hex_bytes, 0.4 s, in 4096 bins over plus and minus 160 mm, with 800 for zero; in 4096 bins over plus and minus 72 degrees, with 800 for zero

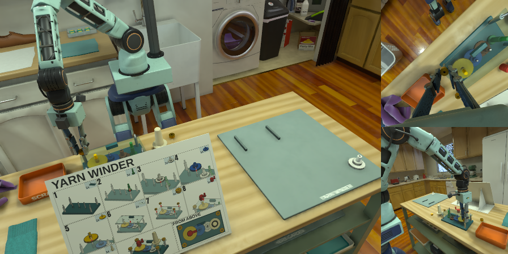R -436 651 745, 0 100 -1, 100 0 -6, 23. Base. Camera 740, -4 61 79, 100 6 0

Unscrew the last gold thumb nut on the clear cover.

7FE8057FF80B8097F7BAB800800800
